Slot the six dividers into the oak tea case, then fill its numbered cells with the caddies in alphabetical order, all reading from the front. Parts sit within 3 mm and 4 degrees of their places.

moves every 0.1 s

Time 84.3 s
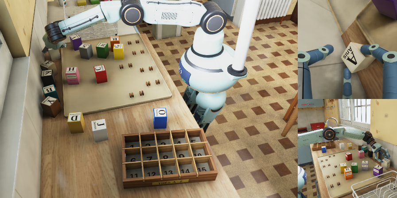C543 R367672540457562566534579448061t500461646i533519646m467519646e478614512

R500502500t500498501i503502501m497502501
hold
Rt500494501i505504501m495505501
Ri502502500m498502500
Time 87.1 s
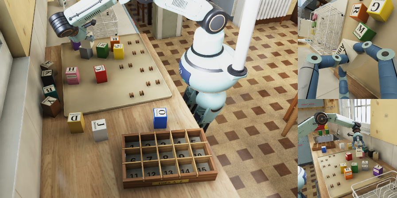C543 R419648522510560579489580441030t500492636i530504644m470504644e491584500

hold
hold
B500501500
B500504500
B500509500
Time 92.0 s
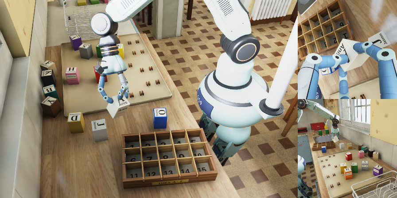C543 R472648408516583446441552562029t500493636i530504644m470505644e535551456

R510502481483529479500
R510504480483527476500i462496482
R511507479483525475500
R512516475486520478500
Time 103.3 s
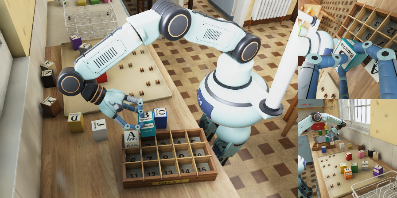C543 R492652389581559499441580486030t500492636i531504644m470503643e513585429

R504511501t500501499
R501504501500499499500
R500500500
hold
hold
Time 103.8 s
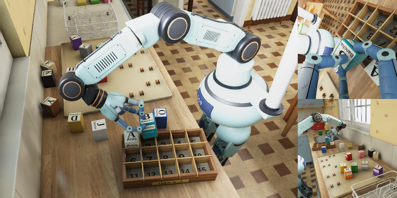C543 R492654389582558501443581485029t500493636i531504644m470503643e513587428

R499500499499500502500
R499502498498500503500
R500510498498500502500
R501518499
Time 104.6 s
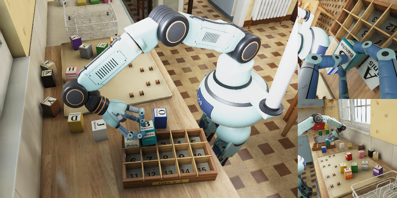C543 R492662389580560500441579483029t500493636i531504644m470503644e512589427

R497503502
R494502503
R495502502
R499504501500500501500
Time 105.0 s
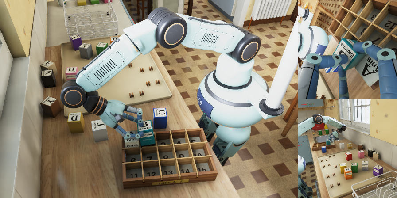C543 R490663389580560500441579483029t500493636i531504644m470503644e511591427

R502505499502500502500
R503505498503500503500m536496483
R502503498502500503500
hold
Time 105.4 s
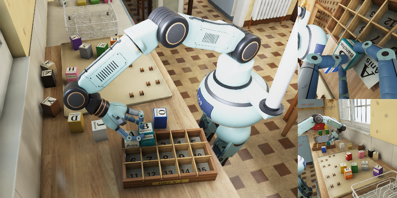C543 R491665389578563501438577485029t500493636i531504644m470503644e512590426

hold
hold
R503502498503500505500
R506504496506500509500
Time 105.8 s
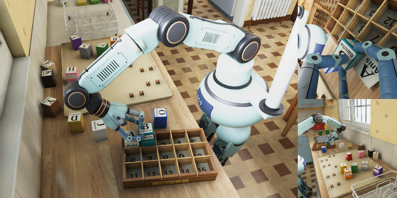C543 R491666389577564502437576486029t500493636i531504644m470503644e513588426

R506507497506500508500
R504510498504500505500
R502511499
R501510500500500501500i464495483
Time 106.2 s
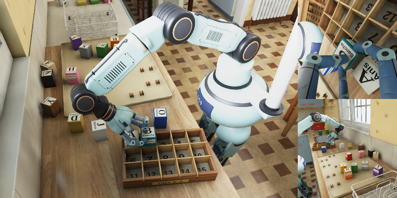C543 R493670388570571507430570491029t500493636i531504644m470503644e515585424

R500507500
R499503500
R499501500
hold
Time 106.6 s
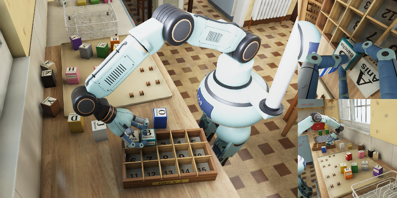C543 R493672388570571506429570491029t500493636i531504644m470503644e515586424

R500500500
hold
R501500500i472492487m528493487
R505499500i490498497m510498497
R508498500t500499500i501501500m499501500
R508496500t500497500i502503500m498502500
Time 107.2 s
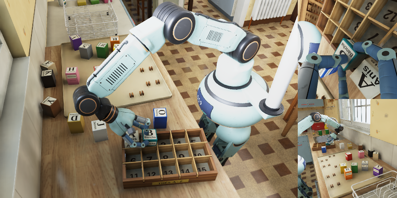C543 R495672388570571506429570491031t500493636i532503644m469503644e516585424

R507495500t500495501i503503500m496503500
R505493500t500477508i511510502m490513502
R503492501t500474509i508515502m491517502
R500487501t500476507i502512502m497513502
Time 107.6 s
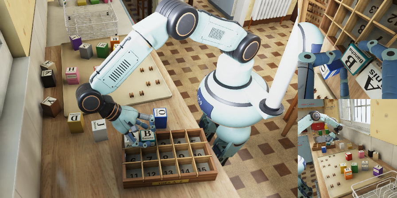C543 R497669388570571506429570491058t500473643i540513646m461514646e517582424

R496482504500502500500t500487504i497507501m502506501
R487479514500511501500t500490502i499504501m501503501
R477481524501522501500i500503500
R471488530501531501500t500496500
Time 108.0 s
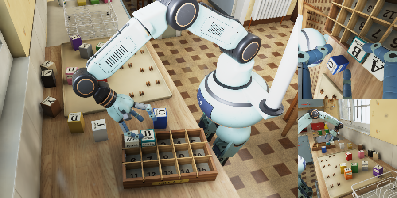C543 R492661393569572495428569503071t500457647i538521647m462522647e517576432

R470497531501535502500t500498500
R472504530501533502500
R476509526500527501500
R483513517500516501500
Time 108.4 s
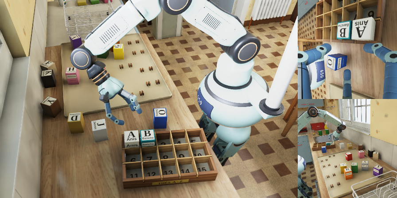C543 R481661404560574468435568534073t500455647i539522647m461522647e515571447

R490514509
R496509503501501501500
hold
R501500500500500500500
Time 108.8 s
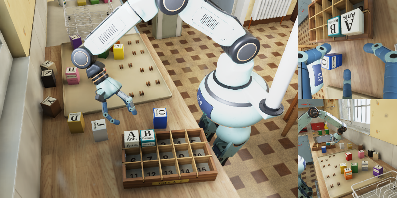C543 R477666407556574463438567541073t500455647i539522647m461522647e513573448

hold
hold
B500498500
B500494500
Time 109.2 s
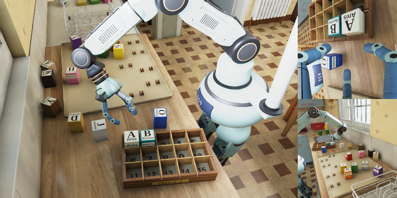C543 R477666407556574463438567541073t500455647i539522647m461522647e513573448

B500489500
B500484500
R499500501 B500479500
B500476500
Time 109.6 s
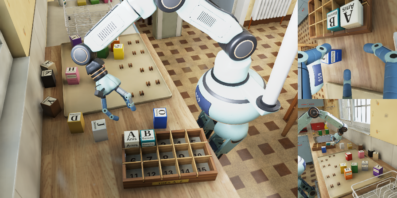C543 R476666412556574463438567541073t500455647i539522647m461522647e511573455

B501473500
B501469500
B500466500
B500465500
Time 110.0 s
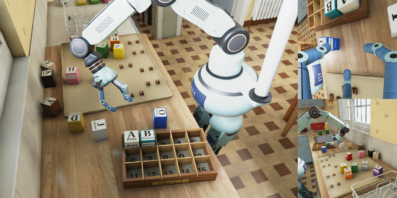C543 R471666426556574463438567540073t500455647i539522647m461522647e508573467

B500464500
B501463500
B501462500
B500462499
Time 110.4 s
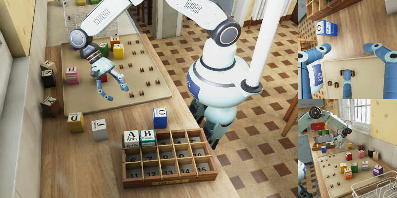C543 R467666441556574463438567540073t500455647i539522647m461522647e503573482

B500463499
B500465500
B501467500
B501470500
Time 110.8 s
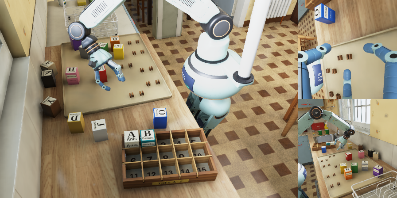C543 R463666454556574463438567541073t500455647i539522647m461522647e499573497

B500473500
B500476500
B500480500
B500485500
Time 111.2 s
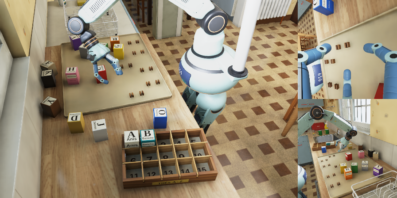C543 R459666466556574462438567540073t500455647i539522647m461522647e496573507

B500489500
B500494500
hold
hold
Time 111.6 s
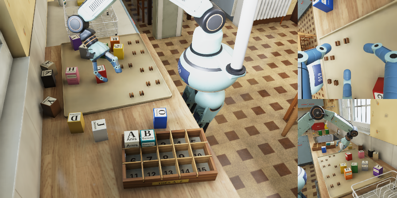C543 R458666469556574462438567540073t500455647i539522647m461522647e495573510

R497496503500501500500
R492492509500503500500
R485492517501513500500
R479495523501524501500
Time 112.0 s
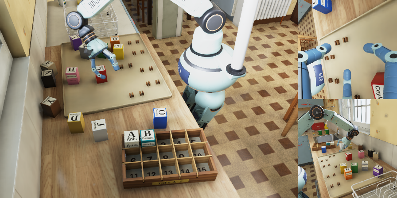C543 R455663473552574458442567546073t500455647i539522647m461522647e495572513

R475497526501531501500
R474499527502533501500
R477501525502531501500
R481503522502525501500
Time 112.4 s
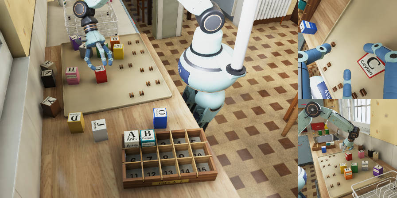C543 R444663483528576441468565569073t500455647i539522647m461522647e498566524

R487506516501515501500
R491508510
R495506505
hold
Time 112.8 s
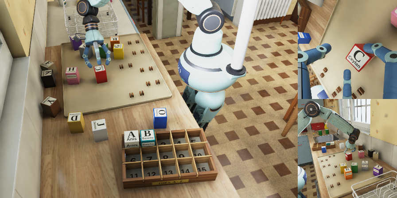C543 R439665488519576438477564573073t500455647i539522647m461522647e497567527

hold
hold
R500500500
hold
R500500501
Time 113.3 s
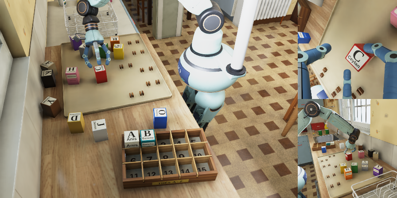C543 R439666488519577439477564573073t500455647i539522647m461522647e497567527

R500500501
hold
hold
R500508500
R500516501m501500500
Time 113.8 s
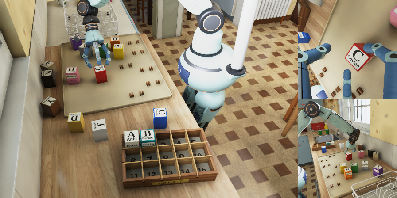C543 R439667489519577439477564573073t500455647i539522647m461522647e497567527

R499516501t500508499i490494498m511494498
R499511500t500504500i497498500m503499500
R500505500t500512498i485491497m515492497
Rt500499501i502501501m497502501
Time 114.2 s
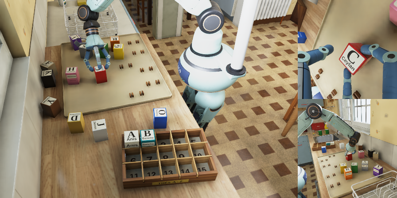C543 R439672489519577439477564573059t500462646i533519646m468518646e495570527

hold
Rt500495501i504504501m495504501
Rt500507500i495498500m506497500
Rt500513500i489494500m511494500
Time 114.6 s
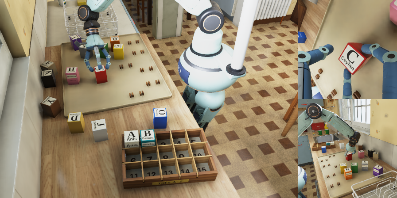C543 R439672489519577439477564573063t500461647i534520647m465520647e495570527

R500499501t500513500m511494500
R500499502t500502499i496498499m504498498
R499499503t500507496i484493494m516492493
R499500504t500516491i471486485m529485485
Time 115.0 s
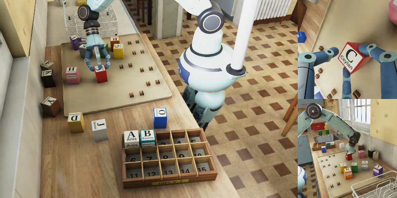C543 R439672490519577439477564573049t500472646i531515647m469515647e495570527

R498498504t500524488i463481478m537481478
R500490502t500516492m537485480
R503481498500499500500t500506497i465489482m536491482
R510470486500496500500t500501500i464491482
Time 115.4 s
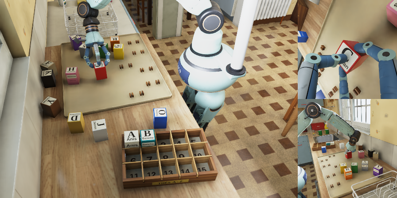C543 R439667490519577439477564573031t500491637i530506644m470505644e497568528

R516463473500492499500m536492482
R520467466501481499500i463493482
R522476464501469499500
R519486466500463499500
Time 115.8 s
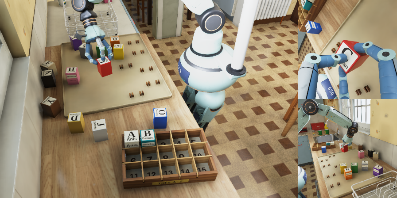C543 R448654477536577447458564565031t500491637i530505644m470504644e501564519

R516492470500462499500
R516495472501461499500m537493482
R516496472501462499500i463494482
R516496470501462500500m537494482
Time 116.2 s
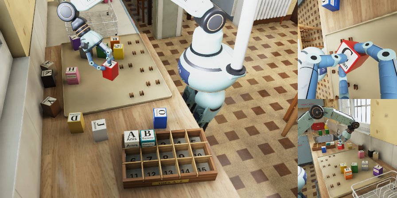C543 R455651466559577476430563533031t500491637i530505644m470504644e496573506

R518496470501462500500
R519497470501462500500
R519499471501462500500
R518500473501463500500t500501500i462494482
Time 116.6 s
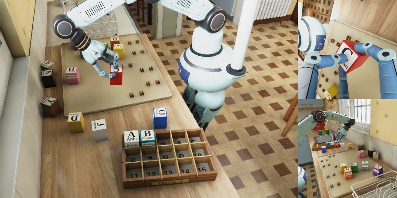C543 R463650454561578513423563490031t500491637i530505644m470504644e498582489

R519500473501462500500i462495482
R520499473501463500500
R522499473501463501500
R522500474500462501500m538495482
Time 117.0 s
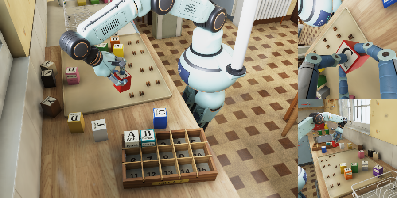C543 R470650444548578541436563455031t500491637i530506644m470504644e506585473

R523499474500462501500m538495481
R523499474501463501500i462495481
R522500475500463502500
R522500476499462502500
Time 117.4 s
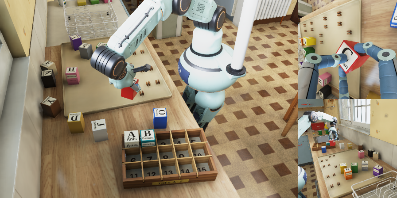C543 R479650434516578561470562428031t500491637i530506644m470504644e520581464

R522499478499462501500
R521499478500463501500
R520499477500463501500t500499500i461495481
R521500477499462501500
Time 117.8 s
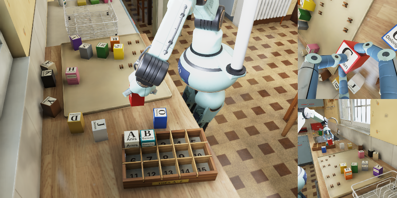C543 R487650424480578559513562423031t500491637i530506644m470504644e535572462

R523500479498462501500m539495481
R522500480499463500500t500502499i465491483m536493483
R520500479499463500500
R519501479498463500500
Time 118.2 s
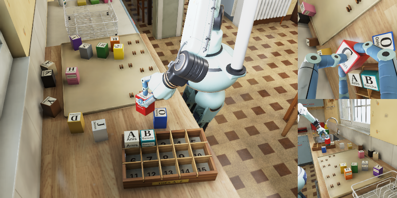C543 R496650412448578534556561445031t500491637i531505644m470504644e547562466

R519501479498462500500
R520500478498462500500i464493483
R521499475498464500500
R523500470499469499500
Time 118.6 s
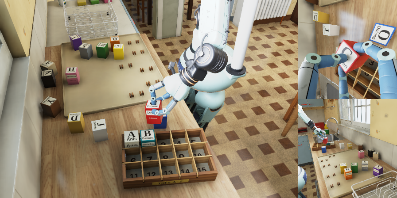C543 R505650401438579500577561482031t500491637i531504644m470504644e554554474

R523501468499476499500i464494483
R516506477499487500500
R508509488
R502507496
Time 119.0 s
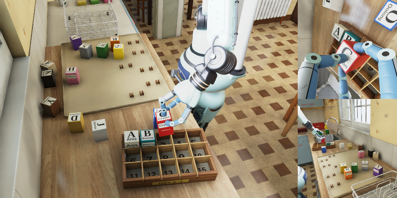C543 R512652392440579486580561500031t500491637i531504644m470503644e556554472

hold
hold
hold
R500509500501500501500
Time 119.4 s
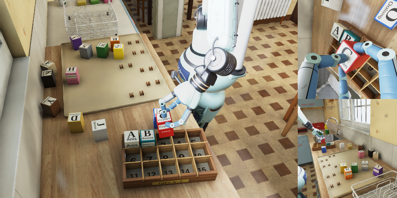C543 R512654391440579486580561499031t500491637i531504644m470503644e556555472

R501518500501500502500i463494483
R500520500501500502500
R500515500
R500510501i463495483
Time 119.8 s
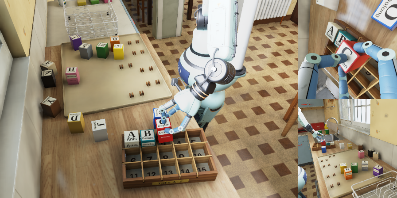C543 R512661391438578487578562500031t500491637i531504644m470503644e556558468

R499506501
R497503501
R496502501
R497502501
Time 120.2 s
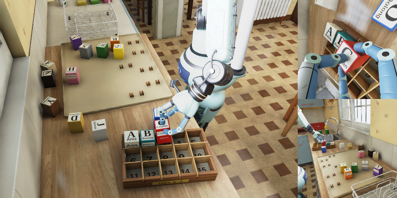C543 R511662391438578487578562500031t500491637i530505644m470503644e555559467

R499503501
R501505499502500502500
R502506498503500504500
R502505498
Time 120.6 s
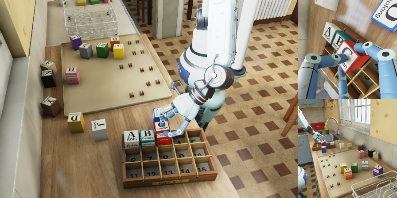C543 R511665391436576488576565502031t500491637i530505644m470503644e556561465

hold
hold
hold
R503504497504499505500
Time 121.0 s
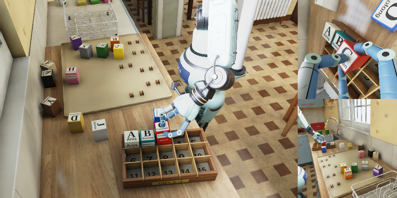C543 R511665391435575489576565502031t500491637i530505644m470503644e556561464

R506508495507499510500
R507511495506500509500
R505512496504500506500m536495483
R502513499
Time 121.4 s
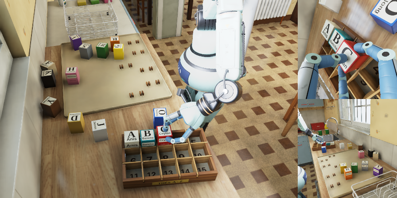C543 R513670389427568494568573509031t500491637i530505644m470503644e560568457

R501512500
R500508501
R500504501
R500501500
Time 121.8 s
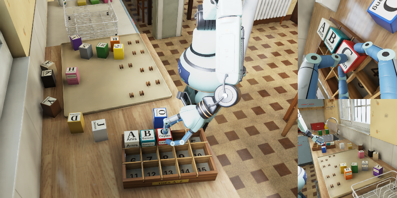C543 R513673389427568494568573509031t500491637i530505644m470503644e560570456

hold
Rm537496482
hold
Ri472491487m529493487
R496499500t500501500i490498498m510498498
R493498499t500499500i501501500m499500500
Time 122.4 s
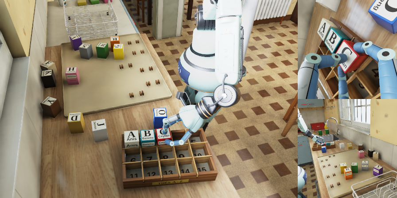C543 R513673389427568494568573509031t500491637i531504644m470503644e559570456

R493496499t500497500i502503500m497502500
R494495499t500495501i503503500m496503500
R496494499t500478506i511510501m490513501
R498491499t500475508i509515502m493515502
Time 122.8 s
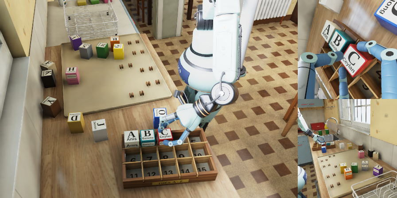C543 R510670389427568494568573509052t500477641i538512645m463511645e558569457

R498486500t500478506i503511502m498512502
R496480501t500487503i497506501m502507501
R483473505
R467470510500500499500t500494501i500502500m499503500
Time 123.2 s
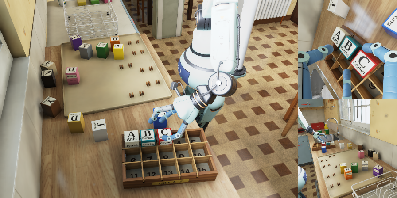C543 R505660390427568494568573509068t500459646i538521647m463521646e557564461

R451480514500500498500
R441493516500499498500
R436497515500499497500t500498500
R437496515499500497500t500499500
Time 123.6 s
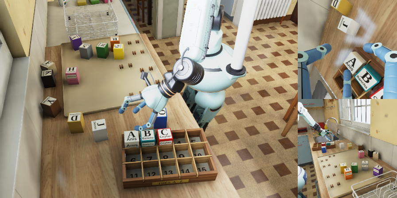C543 R480656397430571494571570509073t500455646i539522646m461522646e545561468

R438498516499500498500
R438502517500499498500
R438502517500499497500
R439501517499500497500
